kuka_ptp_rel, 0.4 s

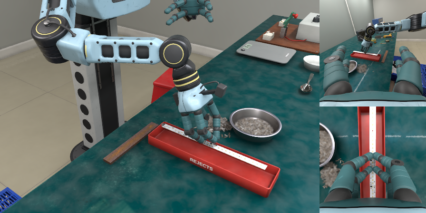R joints 53 50 -53 83 -125 68 -63, 623 -332 73, 45 0 -89, -1 -100 0, 0, tips 19 -6 131, 19 7 131, -19 7 131, -19 -8 131. L joints 12 36 -35 138 -122 34 -112, 389 -45 261, 39 -92 -7, -92 -38 -14, 112, tips 19 66 131, 19 -66 131, -19 -66 131, -19 66 131. Torso joints 632. Camera 866 -878 534, -49 69 -54, 82 58 0

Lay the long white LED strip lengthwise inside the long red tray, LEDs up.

R: PTP_REL {A1 -1.77, A2 -1.55, A3 -1.17, A4 -3.05, A5 -0.83, A6 -3.38, A7 -1.62}
